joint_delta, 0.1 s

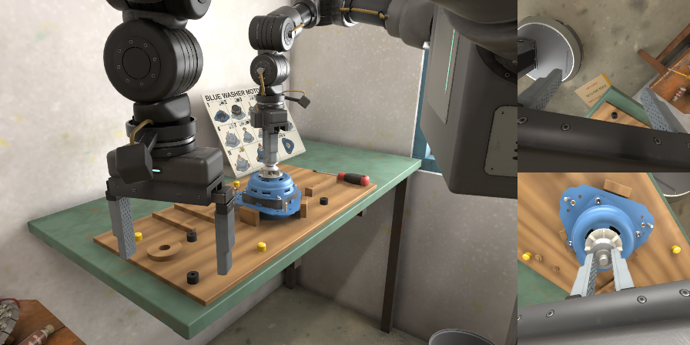R joints 106 40 -117 120 -70 3 130, 455 -277 161, 0 0 -100, -61 79 0, 22. L joints 112 41 -114 130 -72 7 86, 420 271 205, 0 0 -100, 100 1 0, 110. Torso joints 767. Base. Camera 217 611 430, 27 -91 -32, -96 -29 -1

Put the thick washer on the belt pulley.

R496500499497502498497496 L500499500498500501499500 B500500500
